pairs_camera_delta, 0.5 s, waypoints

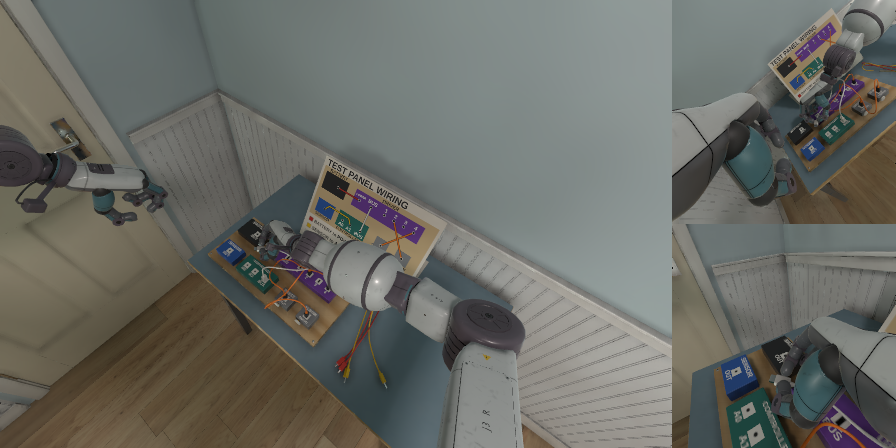R -238 78 996, -64 50 59, -11 -82 57, 3, tips 26 40 134, 29 70 137, 9 56 77. L -451 -22 722, -4 60 80, -77 49 -40, 10, tips 25 -37 133, 26 -80 135, 8 -54 93. Base. Camera 910, 3 -61 -80

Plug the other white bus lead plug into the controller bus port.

R: position x=-1 y=+0 z=-2 grip=-3 thumb thumb_x=+1 thumb_y=+10 thumb_z=-5 index index_x=+0 index_y=-10 index_z=-6 middle middle_x=+0 middle_y=+0 middle_z=+0 | L: position x=+0 y=-1 z=-1 grip=+1 index index_x=+0 index_y=+0 index_z=+0 middle middle_x=+0 middle_y=+0 middle_z=+0 | base forward=+0 left=+0 turn_left=+0.0
